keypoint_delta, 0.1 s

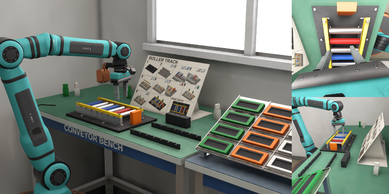R -124 564 2183, 1 100 -1, -52 0 -85, 60. Base. Camera 1508, 0 25 97, 100 1 0

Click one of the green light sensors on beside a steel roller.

R455496563480500505516500501 B500500500
